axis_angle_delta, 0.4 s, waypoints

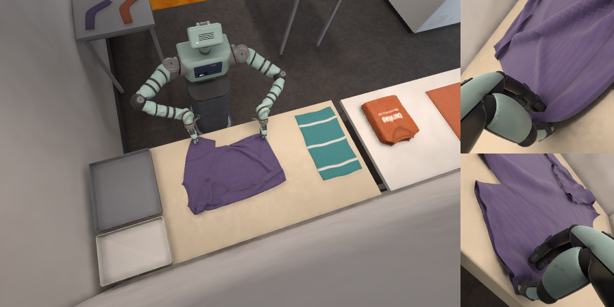R 473 -202 14, 0 0 -100, 100 1 0, 25, tips 13 21 104, 18 58 105, 4 59 105. L 577 253 13, 1 0 -100, -100 0 -1, 15, tips 13 -28 104, 17 -54 104, 4 -57 105. Base. Camera 1124 -188 1430, -32 12 -94, 29 96 3

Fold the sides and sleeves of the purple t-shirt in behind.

right position: 0.0 0.0 -0.1; gripper: 0.1; thumb: 0.1 1.4 -0.3; index: -0.1 -0.9 -0.2; middle: 0.0 -0.7 -0.2
left position: 0.0 0.0 -0.1; gripper: 3.4; thumb: 0.0 1.1 0.1; index: 0.1 -1.0 0.1; middle: 0.0 -0.6 0.1
base: 0.0 0.0 0.0
